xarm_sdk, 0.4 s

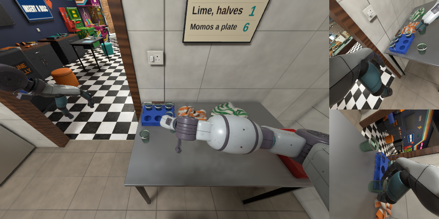R 592 -51 975, 52 -32 -79, 53 85 0, 50, tips 22 21 153, 30 90 154, 5 93 154. L 580 432 1115, 0 0 -100, -82 57 0, 80, tips 22 -8 153, 30 -108 155, 5 -108 154. Base. Head 0 43. Camera 167 0 1501, 73 0 -68, 0 -100 0
right.set_servo_cartesian([591.7, -50.6, 974.7, 179.6, 37.9, 147.6])
right.set_gripper_position(356)
right.move_thumb(21.8, 21.2, 153.3)
right.move_index(30.1, 90.0, 154.4)
right.move_middle(5.2, 92.7, 154.4)
left.set_servo_cartesian([580.0, 431.8, 1114.8, 180.0, -0.1, -124.5])
left.set_gripper_position(568)
left.move_thumb(21.6, -7.9, 153.4)
left.move_index(30.1, -107.7, 154.8)
left.move_middle(5.3, -108.0, 154.4)
base.move(0.0, 0.0, 0.0)
head.move(0.0, 43.0)

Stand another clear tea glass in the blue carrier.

right.set_servo_cartesian([642.4, 23.2, 998.9, 179.6, 37.9, 147.6])
right.set_gripper_position(250)
right.move_thumb(22.6, 41.1, 150.2)
right.move_index(29.8, 78.9, 152.4)
right.move_middle(5.5, 84.6, 152.6)
left.set_servo_cartesian([580.0, 432.0, 1114.8, 180.1, -0.1, -124.5])
left.move_thumb(21.7, -7.6, 153.4)
left.move_index(30.1, -107.9, 154.8)
left.move_middle(5.4, -108.2, 154.4)
base.move(0.1, 0.1, 0.0)
